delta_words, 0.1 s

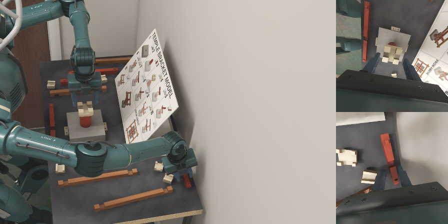R 206 1335 944, 30 95 8, 92 -31 24, 34. L -163 1204 1144, 0 100 0, 97 0 23, 64. Base. Camera 2200, 8 73 68, 99 -11 0

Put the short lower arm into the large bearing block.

R right 0 close 26 L up 3 away 1 cw 1 close 30
